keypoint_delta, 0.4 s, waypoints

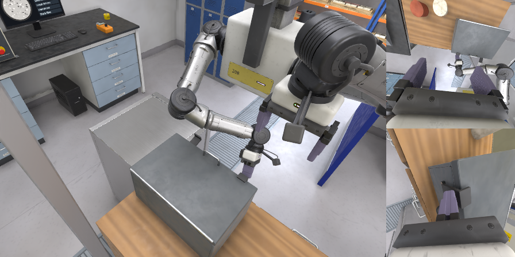R 260 798 549, -19 82 -54, -54 -54 -64, 0. L 192 307 299, 0 100 0, -76 0 66, 94. Base. Camera 1024, 3 70 71, 100 -5 0

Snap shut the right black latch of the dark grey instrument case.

R511500513488502508488502508 L500500500 B500500500
